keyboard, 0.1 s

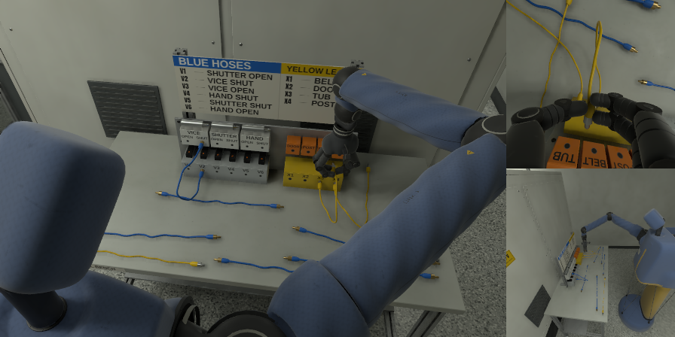R 269 916 901, -1 100 2, -100 -1 -3, 4, tips 0 -16 159, 15 8 160, -15 13 160. Base. Camera 1073, 0 71 71, 100 0 0

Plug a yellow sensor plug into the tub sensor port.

> d8 f3 w10 e2 x4
